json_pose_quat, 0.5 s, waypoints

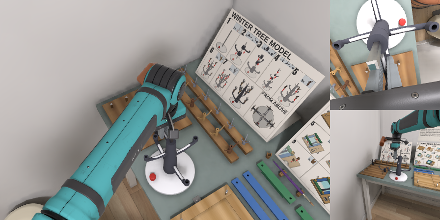R 515 -222 179, 1 1 -100, -47 89 0, 9. Base. Camera 67 -217 925, 58 -1 -81, -2 -100 0
{"arm": {"position": [0.515, -0.222, 0.179], "rotation": [0.006, -0.240, 0.971, 0.003], "gripper": 0.009}, "base": [0.000, 0.000, 0.000]}

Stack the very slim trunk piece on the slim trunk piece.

{"arm": {"rotation": [0.010, -0.240, 0.971, 0.002], "gripper": 0.021}}
